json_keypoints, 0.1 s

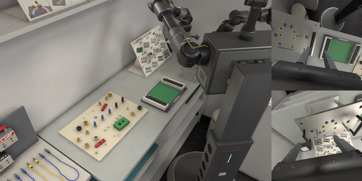R 587 -70 240, 33 41 -85, -74 67 4, 110. L 473 132 238, -11 -13 -98, -76 65 0, 44. Base. Camera -872 630 1043, 77 -8 -63, -11 -99 0
{"right": {"points": [547.6, -119.0, 342.1, 634.9, -113.6, 237.4, 538.5, -26.6, 242.1]}, "left": {"points": [486.3, 147.3, 356.2, 448.3, 152.6, 238.1, 497.2, 110.7, 238.0]}, "base": [0.0, 0.0, 0.000]}

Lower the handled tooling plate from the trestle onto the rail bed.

{"right": {"points": [553.9, -103.8, 353.5, 650.2, -106.9, 256.9, 552.6, -22.1, 244.2]}, "left": {"points": [486.1, 146.8, 356.8, 448.2, 152.1, 238.6, 497.1, 110.2, 238.5]}, "base": [0.1, 0.0, 0.000]}
